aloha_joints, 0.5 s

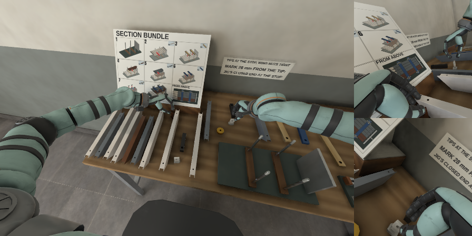R joints 71 57 -77 102 60 -58 88, 557 -150 61, 2 15 -99, 99 12 3, 16, tips 12 25 105, 18 54 105, 4 53 105. L joints 48 55 -54 84 137 -35 -22, 543 143 57, -10 -63 -77, -81 51 -30, 10, tips 12 -28 104, 18 -50 105, 4 -51 105. Torso joints 266. Base. Head 12 46. Camera 124 16 547, 60 14 -78, 20 -98 -2
[0.841, 0.963, -0.949, 1.457, 2.391, -0.613, -0.381, 0.12, 0.012, -0.028, 0.104, 0.018, -0.050, 0.105, 0.004, -0.051, 0.105, 1.242, 1.001, -1.351, 1.772, 1.052, -1.008, 1.536, 0.20, 0.012, 0.025, 0.105, 0.018, 0.054, 0.105, 0.004, 0.053, 0.105, 0.266, 0.000, 0.000, 0.000, 0.201, 0.800]

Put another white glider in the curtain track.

[0.825, 0.925, -0.925, 1.408, 2.412, -0.649, -0.420, 0.12, 0.012, -0.028, 0.104, 0.018, -0.050, 0.105, 0.004, -0.051, 0.105, 1.225, 0.974, -1.354, 1.751, 1.021, -1.006, 1.546, 0.20, 0.012, 0.025, 0.105, 0.018, 0.054, 0.105, 0.004, 0.053, 0.105, 0.266, 0.000, 0.000, 0.000, 0.204, 0.799]
